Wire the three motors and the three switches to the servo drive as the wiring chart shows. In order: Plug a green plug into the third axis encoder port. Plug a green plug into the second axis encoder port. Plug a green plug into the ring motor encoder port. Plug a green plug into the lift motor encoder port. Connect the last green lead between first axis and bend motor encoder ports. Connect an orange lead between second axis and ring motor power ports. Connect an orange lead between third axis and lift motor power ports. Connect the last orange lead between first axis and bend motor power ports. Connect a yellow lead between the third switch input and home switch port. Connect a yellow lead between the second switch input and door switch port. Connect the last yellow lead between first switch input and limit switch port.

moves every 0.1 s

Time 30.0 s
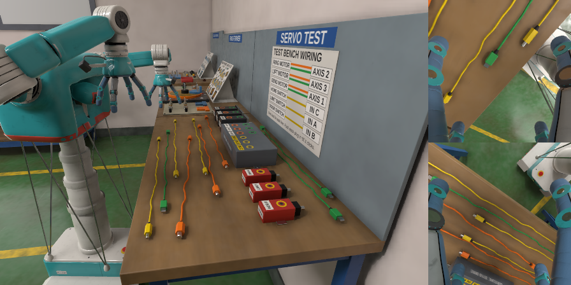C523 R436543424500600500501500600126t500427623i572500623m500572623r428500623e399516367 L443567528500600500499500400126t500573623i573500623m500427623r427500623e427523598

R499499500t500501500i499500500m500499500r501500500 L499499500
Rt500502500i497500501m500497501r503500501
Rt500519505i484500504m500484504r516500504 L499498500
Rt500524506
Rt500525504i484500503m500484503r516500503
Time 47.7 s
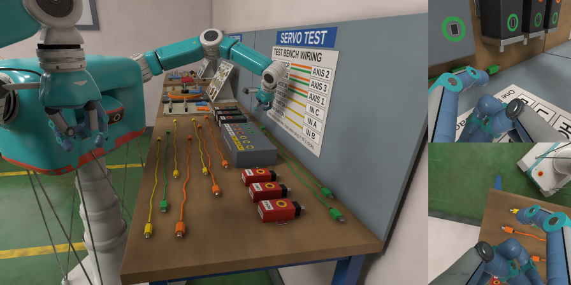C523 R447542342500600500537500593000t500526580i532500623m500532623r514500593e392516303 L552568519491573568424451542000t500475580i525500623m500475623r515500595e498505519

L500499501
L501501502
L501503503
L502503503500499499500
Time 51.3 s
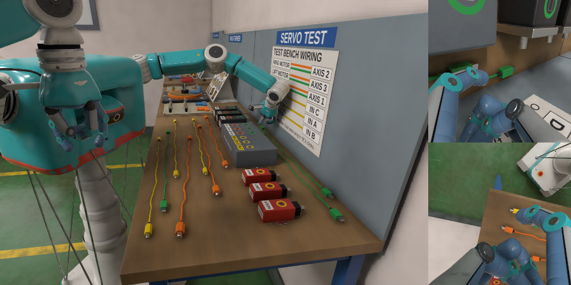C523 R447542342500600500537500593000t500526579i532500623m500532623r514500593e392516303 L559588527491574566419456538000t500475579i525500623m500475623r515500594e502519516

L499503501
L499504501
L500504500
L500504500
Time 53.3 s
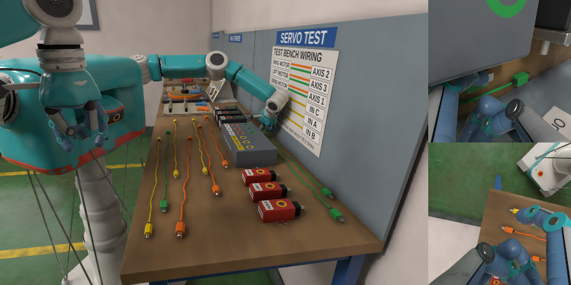C523 R447542342500600500537500593000t500526579i532500623m500532623r514500593e392516303 L559597527491574566419456538000t500475579i525500623m500475623r515500594e503526515

L499503501
L500504500
L500503500500499500500
L499503501
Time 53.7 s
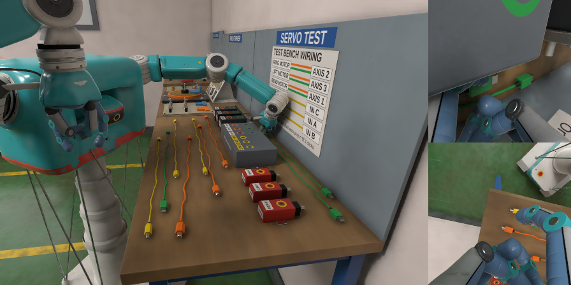C523 R447542342500600500537500593000t500526580i532500623m500532623r515500593e392516303 L559599527490574566418456537000t500475580i525500623m500475623r515500594e503528514

L499504501
L499503501
L499501501
L499499501499500500500
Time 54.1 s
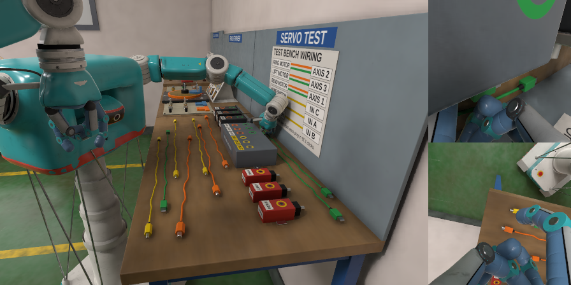C523 R447542342500600500537500593000t500526579i532500623m500532623r514500593e392516303 L559601527490574566418456537000t500475580i525500623m500475623r515500594e503529514

L499499500
L499499500
L499500500
hold
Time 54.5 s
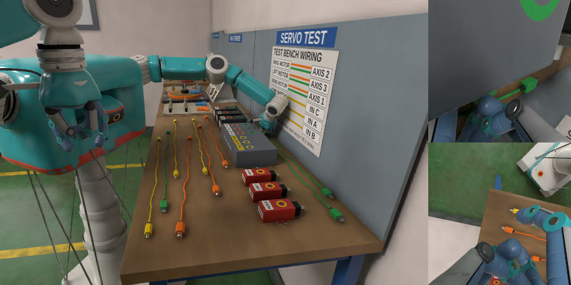C523 R447542342500600500537500593000t500526579i532500623m500532623r515500593e392516303 L559602527490575566418456538000t500475579i525500623m500475623r515500594e503530514

hold
L500498500
L500499499
hold
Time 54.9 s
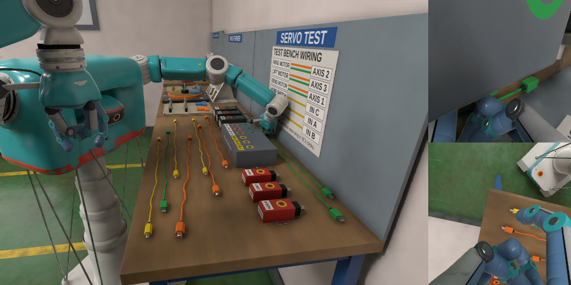C523 R447542342500600500537500593000t500526579i532500623m500532623r514500593e392516303 L559602527490575566418456538000t500475580i525500623m500475623r515500594e503530514

L499499500
L499499501
L499499501
L499499501
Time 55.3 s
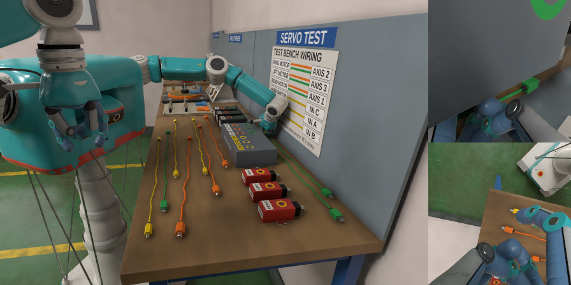C523 R447542342500600500537500593000t500526579i532500623m500532623r514500593e392516303 L559603527490575566418456538000t500475579i525500623m500475623r515500594e503530514

L499499501
L499500501t500502505
L499500500
hold
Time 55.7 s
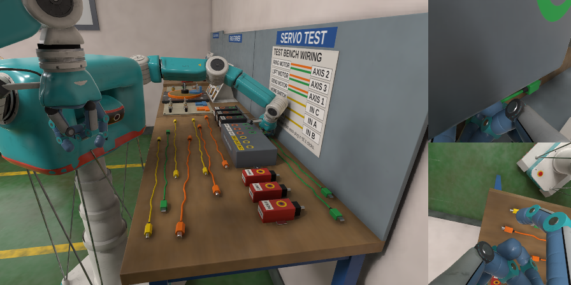C523 R447542342500600500537500593000t500526580i532500623m500532623r515500593e392516303 L559603527490575566418456538000t500475579i525500623m500475623r515500594e503531514

Lt500501506
L499499500
hold
hold
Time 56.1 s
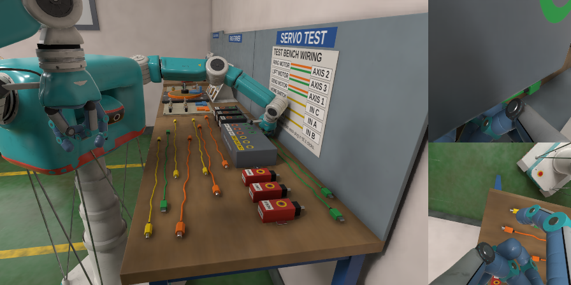C523 R447542342500600500537500593000t500526579i532500623m500532623r514500593e392516303 L559603527490575566418456538000t500474581i524500623m500475623r515500594e503531514

Lt500502504i501500500m500508500
Li493500500m500506501
Li494500501m500506501
Lm500506501
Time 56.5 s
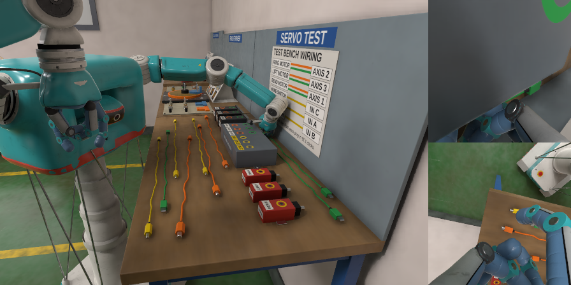C523 R447542342500600500537500593000t500526579i532500623m500532623r515500593e392516303 L559603527490575566418456538000t500474580i521500624m500480625r515500594e503531514

Li496500500m500506500
Lm500506500
Lm500506500
Lm500506500
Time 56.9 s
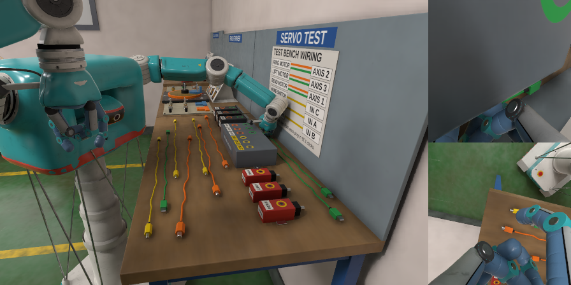C523 R447542342500600500537500593000t500526579i532500623m500532623r515500593e392516303 L559603527490575566418456538000t500475580i521500625m500482627r515500594e503531514

Lm500508499
Lm500509498
Rt500498506
hold
